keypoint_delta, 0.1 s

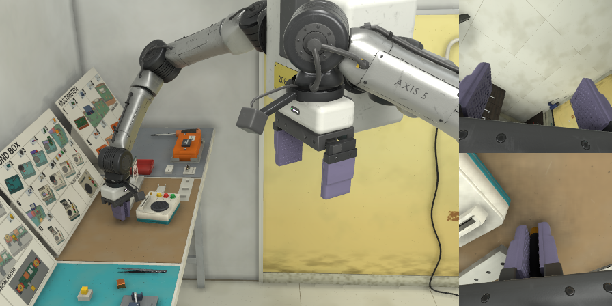R -336 824 1356, 0 100 0, -54 0 -84, 11. L 98 316 619, 0 100 0, -46 0 89, 94. Base. Camera 847, -1 42 91, 100 2 0

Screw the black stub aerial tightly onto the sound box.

R502495502493500491505500509 B500500500
